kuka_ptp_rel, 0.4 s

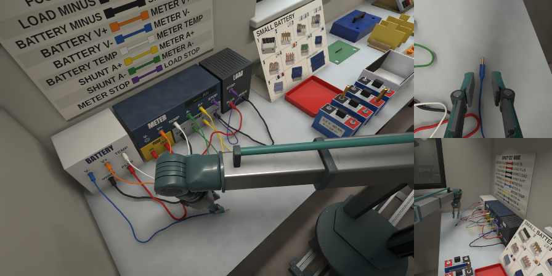R joints 35 89 168 168 -4 -111 166, 620 -425 88, -35 16 -92, 38 93 1, 26. Torso joints 680. Base. Camera 753 -233 700, -33 -51 -80, -79 61 -6

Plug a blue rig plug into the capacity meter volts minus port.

PTP_REL {A1 0.06, A2 -2.82, A3 1.2, A4 1.3, A5 0.05, A6 2.82, A7 0.18}
